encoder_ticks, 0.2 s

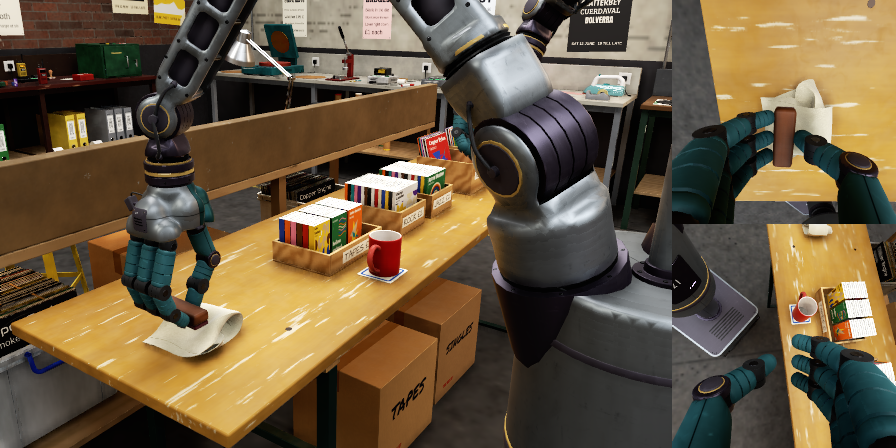R joints -10 27 -1 102 9 58 -35, 604 -2 299, -14 44 -89, 78 60 18, 25, tips 0 -28 232, 37 25 235, 0 25 234, -37 25 235. L joints 19 25 -47 112 16 32 63, 343 698 84, 0 0 -100, 71 -71 0, 31, tips 0 30 232, 37 -27 235, 0 -29 234, -37 -31 234. Torso joints 42. Camera -665 612 580, 92 -19 -33, -20 -98 1
1937,2357,2042,3209,2152,2705,1652,25,0,-28,232,37,25,235,0,25,234,-37,25,235,2259,2336,1515,3325,2229,2418,2768,31,0,30,232,37,-27,235,0,-29,234,-37,-31,234,42

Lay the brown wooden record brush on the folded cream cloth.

1937,2357,2042,3209,2152,2705,1652,25,0,-28,232,37,26,235,0,26,234,-37,24,235,2270,2354,1523,3327,2251,2403,2780,16,0,18,228,37,-18,232,0,-24,233,-37,-24,233,42
